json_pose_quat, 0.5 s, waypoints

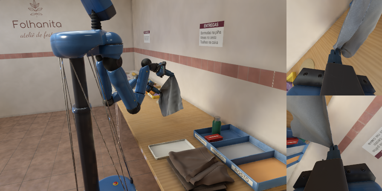R 549 -27 441, 90 4 -44, 29 69 66, 2. L 543 224 244, 78 -27 -57, -61 -55 -58, 2. Base. Camera -116 -1397 720, 29 92 -28, 95 -31 -4
{"right": {"position": [0.549, -0.027, 0.441], "rotation": [0.481, 0.323, 0.784, 0.222], "gripper": 0.002}, "left": {"position": [0.543, 0.224, 0.244], "rotation": [0.101, -0.752, 0.466, -0.455], "gripper": 0.002}, "base": [0.000, 0.000, 0.000]}

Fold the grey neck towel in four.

{"right": {"position": [0.559, -0.012, 0.469], "rotation": [0.535, 0.212, 0.794, 0.193], "gripper": 0.000}, "left": {"position": [0.551, 0.193, 0.227], "rotation": [0.032, -0.765, 0.403, -0.501], "gripper": 0.000}}
